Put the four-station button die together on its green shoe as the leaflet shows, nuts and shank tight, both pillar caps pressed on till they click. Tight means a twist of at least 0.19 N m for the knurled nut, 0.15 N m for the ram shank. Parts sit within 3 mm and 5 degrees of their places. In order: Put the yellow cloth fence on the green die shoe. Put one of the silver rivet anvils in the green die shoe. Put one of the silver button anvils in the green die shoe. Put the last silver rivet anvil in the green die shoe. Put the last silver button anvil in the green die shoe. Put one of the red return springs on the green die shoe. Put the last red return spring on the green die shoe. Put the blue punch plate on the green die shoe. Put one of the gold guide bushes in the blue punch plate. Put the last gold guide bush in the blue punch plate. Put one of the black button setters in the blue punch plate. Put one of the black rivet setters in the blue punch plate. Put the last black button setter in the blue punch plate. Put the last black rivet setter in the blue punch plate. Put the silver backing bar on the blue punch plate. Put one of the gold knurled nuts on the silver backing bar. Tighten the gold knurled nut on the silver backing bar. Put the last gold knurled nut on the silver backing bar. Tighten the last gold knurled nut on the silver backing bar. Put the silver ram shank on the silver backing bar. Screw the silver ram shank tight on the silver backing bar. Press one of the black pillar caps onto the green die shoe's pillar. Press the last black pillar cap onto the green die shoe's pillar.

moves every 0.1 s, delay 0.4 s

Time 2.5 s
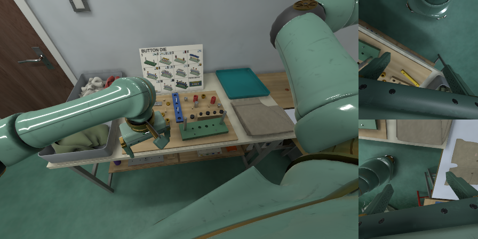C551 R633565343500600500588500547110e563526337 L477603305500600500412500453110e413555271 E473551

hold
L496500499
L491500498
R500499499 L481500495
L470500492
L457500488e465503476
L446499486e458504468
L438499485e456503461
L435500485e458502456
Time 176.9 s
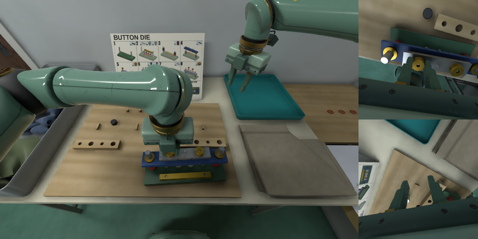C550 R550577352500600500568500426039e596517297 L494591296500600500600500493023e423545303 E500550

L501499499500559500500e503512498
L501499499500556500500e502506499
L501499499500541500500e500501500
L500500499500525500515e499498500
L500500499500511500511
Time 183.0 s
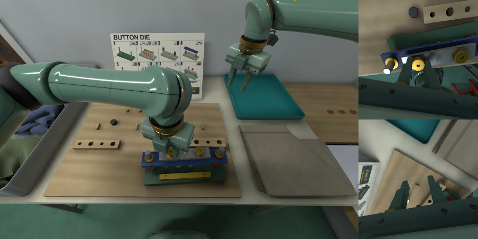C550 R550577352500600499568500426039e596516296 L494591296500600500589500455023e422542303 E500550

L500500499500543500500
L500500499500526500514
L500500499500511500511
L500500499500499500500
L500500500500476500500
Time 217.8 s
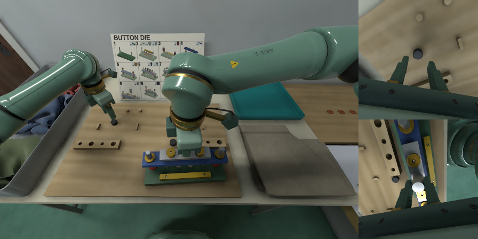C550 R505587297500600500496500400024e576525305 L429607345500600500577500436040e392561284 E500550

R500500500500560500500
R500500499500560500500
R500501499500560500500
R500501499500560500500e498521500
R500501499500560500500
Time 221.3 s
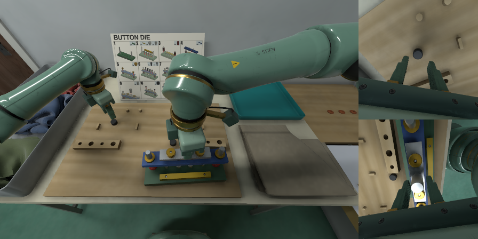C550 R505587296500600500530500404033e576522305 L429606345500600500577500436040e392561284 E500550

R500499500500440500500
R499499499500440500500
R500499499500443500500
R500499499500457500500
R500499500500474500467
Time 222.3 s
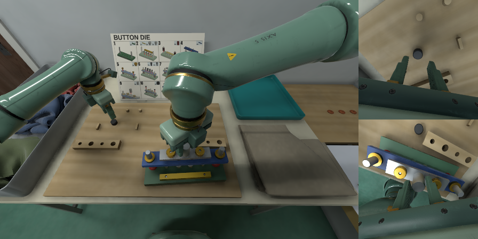C550 R505587297500600500578500563023e574512302 L429606345500600500577500436040e392561284 E500550

hold
R500500499500524500500
R500500500500549500500e503511503
R500500500500560500500
R500500500500560500500
R500500500500560500500
R500500500500560500500
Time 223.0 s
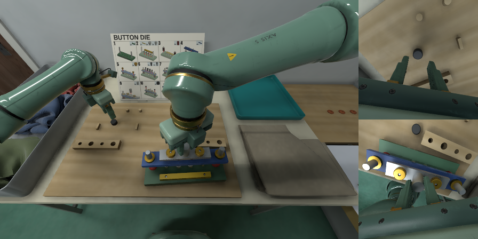C550 R505587297500600500589500546023e574513302 L429606345500600500577500436040e392561284 E500550

R501500499500560500500
R501500499500560500500
R501500499500560500500
R500500499500561500500
R500500499500561500500
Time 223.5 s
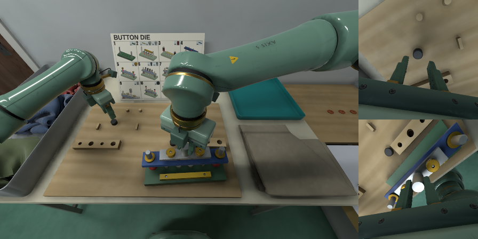C550 R505587297500600499581500442023e575518304 L429606345500600500577500436040e392561284 E500550

R500500499500560500500e500515502
R500500499500560500500
R500500499500560500500
R500500499499560500500
R500500499499560500500
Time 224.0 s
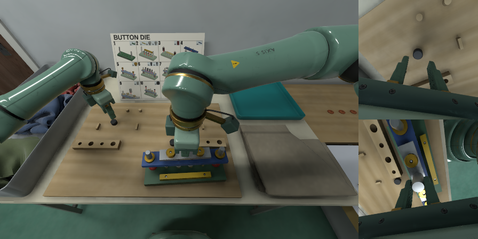C550 R504587296500600500485500401023e576524305 L429606345500600500577500436040e392561284 E500550

R500500499500560500500e500519501
R500500498500560500500
R500500498500560500500
R500500499500560500500
R500500499500560500500
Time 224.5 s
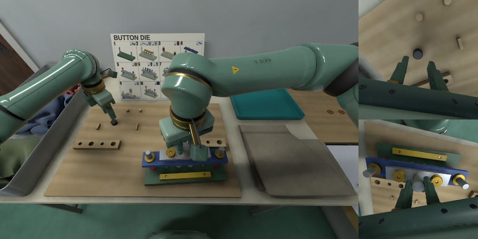C550 R504587297500600500405500469023e576532306 L429607345500600500577500436040e392561284 E500550

R500500499500560500500
R500500499500560500500
R500500499500558501500
R499500499500543501500
R499500499500525500514
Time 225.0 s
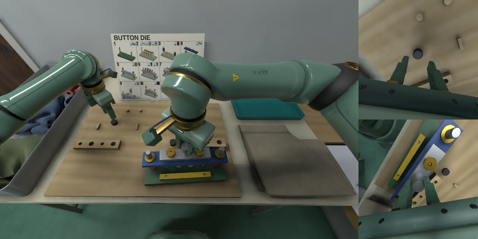C550 R505588297500600501429500570023e576542306 L429607345500600500577500436040e392561284 E500550

R499500499500511500509
hold
hold
R501500500500496501500
R501500500500476500500e502497501
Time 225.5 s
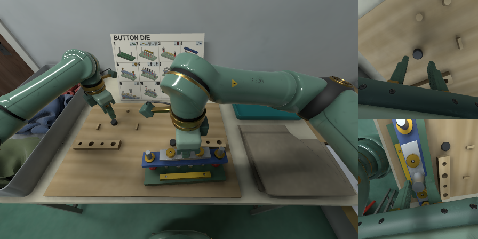C550 R504588297501600500497500600036e574549305 L429607345500600500577500436040e392561284 E500550

R500500499500453500500
R500499499500442500500
R500498500500440500500
R500499500500440500500
R500500499500440500500
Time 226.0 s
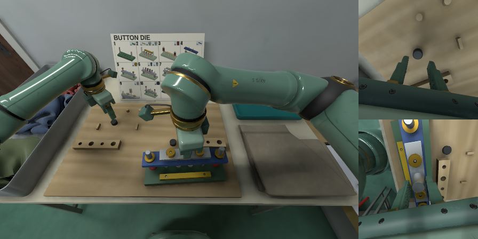C550 R504588297500600500475500597032e575548305 L429607345500600500577500436040e392561284 E500550

R500500499500440500500
R500499499500440500500
R500499499500440500500
R500499499500440500500
R500499499500440500500e501488499
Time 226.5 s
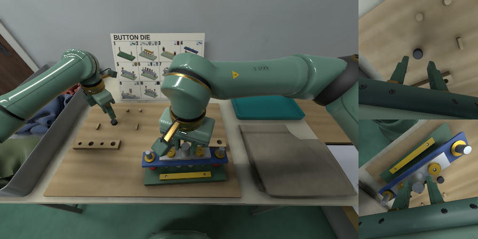C550 R504588296500600500403500522032e576538306 L429606345500600500577500436040e392561284 E500550

R500499499499440500500
R500499499499440500500
R500499500500440501500
R500500499500440501500
R501499499500440500500
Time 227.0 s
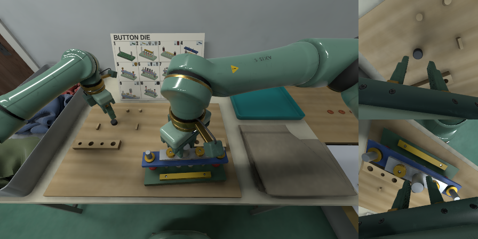C550 R504587296500600500436500423032e576529306 L429607345500600500577500436040e392561284 E500550

R501499499500440500500
R500499500500440500500
R500500500500440500500
R500500500500440500500
R500500499500440500500
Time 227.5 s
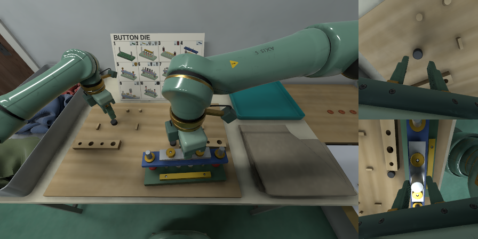C550 R505587296500600500539500408032e575522305 L429607345500600500577500436040e392561284 E500550

R501500500500439500500
R501499500500439500500
R500499500500443500500
R500499499500458500500
R500499500500475500467
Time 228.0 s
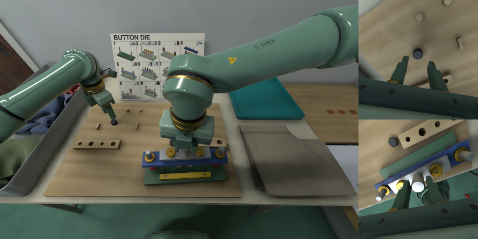C550 R505588296500600500600500494032e575516303 L429607345500600500577500436040e392561284 E500550

R501499500500489500500
hold
hold
R500500499500500500500
hold
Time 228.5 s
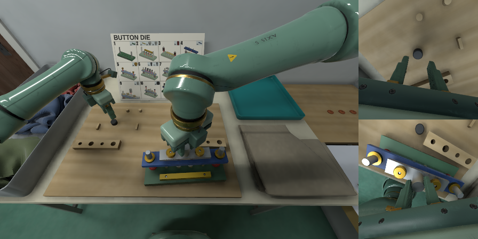C550 R505587296500600500577500564024e574512302 L429607345500600500577500436040e392561284 E500550

hold
R500500500500524500500
R500500500500549500500
R500500500500560500500e503511503
R500500500500560500500
R500499500500560500500
R501499500500560500500
R501500500500560500500
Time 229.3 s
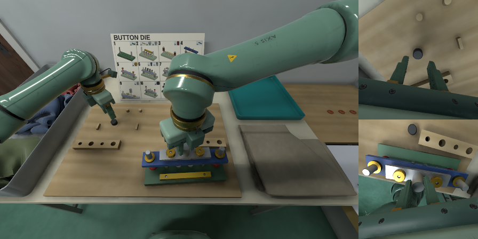C550 R505587297500600500593500536023e574513303 L429607345500600500577500436040e392561284 E500550

R501500500500560500500
R500500499500561500500
R500500499500561500500e502516503
R500500499500560500500
R501500499499560500500
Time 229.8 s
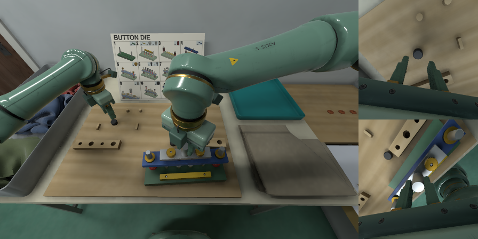C550 R505588297500600500575500433023e576519304 L429607345500600500577500436040e392561284 E500550

R501500499500560500500
R500500499500560500500
R500499499500560500500
R500499499500560500500
R500499499500560500500
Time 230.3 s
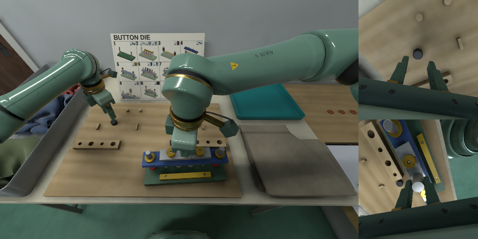C550 R505588297500600500474500403023e576526305 L429607345500600500577500436040e392561284 E500550

R500499498500560500500
R500499498500560500500
R500500499500560500500e499521500
R499500499500560500500
R499500498500561500500
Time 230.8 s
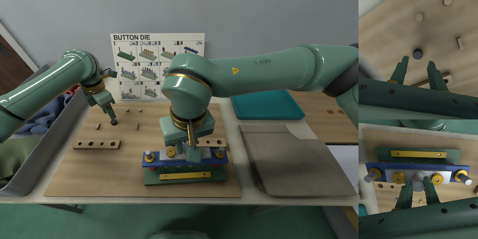C550 R505588297500600500402500479023e576533306 L429607345500600500577500436040e392561284 E500550

R499499498500560501500
R499499499500557501500
R499499499500542500500
R499499499500525500514
R499499499500512500510
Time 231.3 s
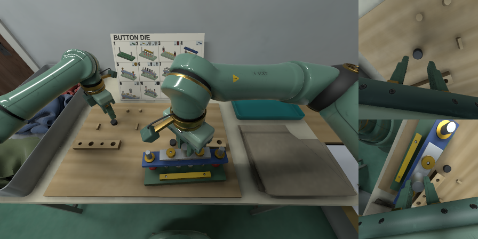C550 R505588297500600501437500578023e575543306 L429607345500600500577500436040e392561284 E500550

hold
hold
R500500500500495500500
R499499499500475500500
R499499499500453500500
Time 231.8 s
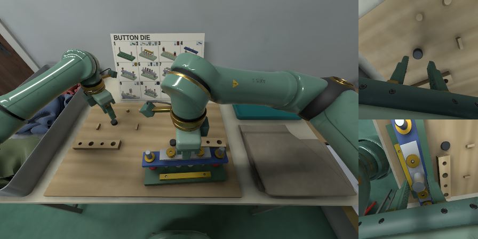C550 R505588297501600500498500600036e574549305 L429607345500600500577500436040e392561284 E500550

R500499500500442501500
R500499500500440500500
R500499499500440500500e502484501
R500500499500440500500
R500500499500440500500
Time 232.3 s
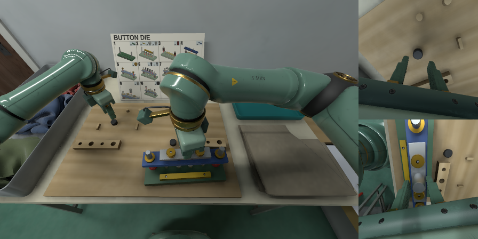C550 R504588296501600500465500594033e575545306 L429607345500600500577500436040e392561284 E500550

R501499500500440500500
R501498500500440500500
R501499500500440500500
R500499499500440500500
R500499499500440500500
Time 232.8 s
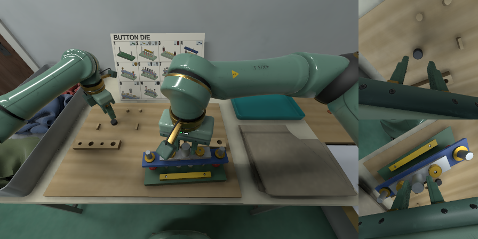C550 R504588296500600500401500511033e576536306 L429606345500600500577500436040e392561284 E500550

R500499499499440500500
R500499499499440500500
R500499499500440501500
R500500499500440501500e500491498
R500500500500440500500
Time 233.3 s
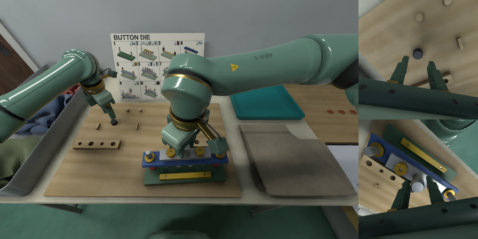C550 R505587296500600500445500416033e576527305 L429607345500600500577500436040e392561284 E500550

R500500500500440500500
R500500500500440500500
R500500500500440500500
R500500500500440500500
R500499500500440500500
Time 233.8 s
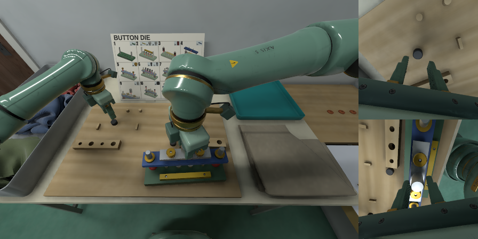C550 R505588296500600500549500413033e575521304 L429607345500600500577500436040e392561284 E500550

R500499499500440500500
R500499499500442500500
R501499499500457500500
R500500500500475500467
R500500500500489500500
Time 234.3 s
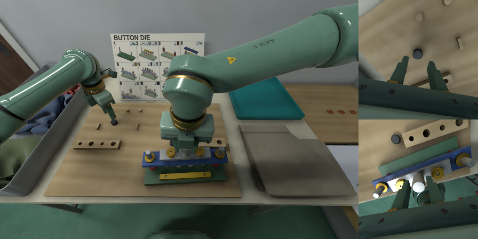C550 R504588297500600500600500504033e574515303 L429607345500600500577500436040e392561284 E500550

hold
hold
hold
hold
R500500499500523500500
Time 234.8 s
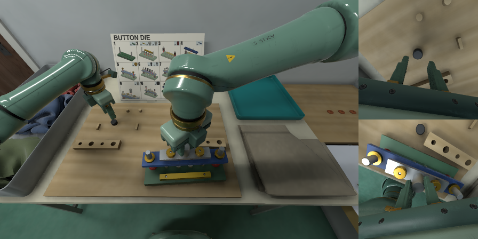C550 R504588297500600500576500565024e574512302 L429607345500600500577500436040e392561284 E500550

R500500499500546500500
R500500499500556500500e503511503
R500500499500556500500
R500499499500556500500
R500499499500557500500
R500499499500557500500
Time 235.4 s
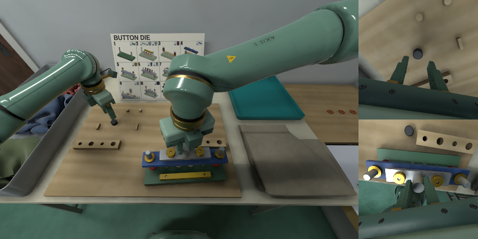C550 R505588297500600500596500528024e574513303 L429607345500600500577500436040e392561284 E500550

R500499499500556500500
R500499499500556500500
R500499499500557500500
R500499499500557500500
R500500499500556500500
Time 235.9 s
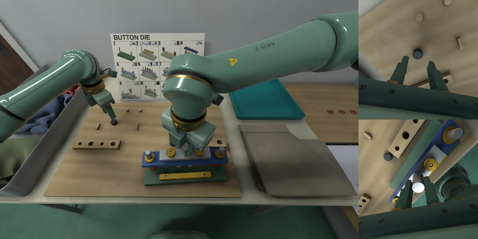C550 R505588297500600500573500432023e575518304 L429606345500600500577500436040e392561284 E500550

R500500499500556500500
R500500499500557500500e502517502
R500500499500557500500
R499499500500557500500
R499499500500556500500
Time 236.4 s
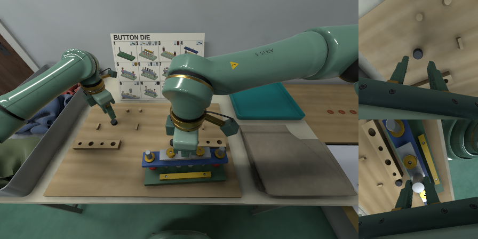C550 R505588297500600500479500402023e576524305 L429606345500600500577500436040e392561284 E500550

R499499499500556500500
R499499499501556500500
R500498499501557500500
R500498499500557500500
R500498499500555500500
